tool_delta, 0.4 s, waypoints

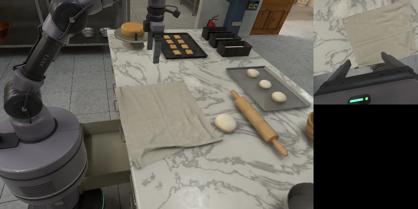R 20 409 808, 0 100 1, 24 0 -97, 110. Camera 1533, 6 65 76, 100 -9 0

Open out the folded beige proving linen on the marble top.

R522645510495508488500
